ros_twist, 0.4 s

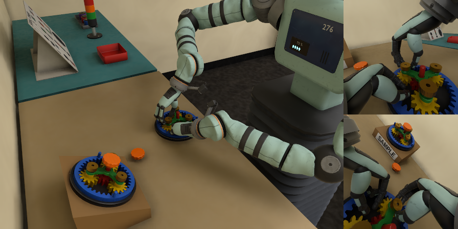R 455 -182 51, 0 1 -100, 99 10 0, 17, tips 2 25 103, 18 56 105, 4 53 104. L 426 -148 17, -24 -64 -73, -93 36 -1, 0, tips 14 -31 104, 13 -49 105, 4 -36 63. Base. Camera 765 490 620, -35 -72 -60, -90 44 0

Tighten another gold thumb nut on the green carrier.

right_twist: {linear: {x: 0.000, y: 0.001, z: 0.000}, angular: {x: 0.01, y: 0.00, z: -0.02}}
right_gripper: {position: 0.030}
right_thumb: {thumb_x: 0.008, thumb_y: -0.021, thumb_z: 0.001}
right_index: {index_x: 0.000, index_y: 0.014, index_z: 0.000}
right_middle: {middle_x: 0.000, middle_y: 0.018, middle_z: 0.000}
left_twist: {linear: {x: 0.000, y: 0.000, z: -0.001}, angular: {x: 0.00, y: 0.00, z: 0.00}}
left_gripper: {position: 0.005}
left_thumb: {thumb_x: 0.000, thumb_y: 0.000, thumb_z: 0.000}
left_index: {index_x: 0.003, index_y: 0.002, index_z: 0.001}
left_middle: {middle_x: 0.000, middle_y: 0.000, middle_z: 0.000}
cmd_vel: {linear: {x: 0.000, y: 0.000}, angular: {z: 0.000}}
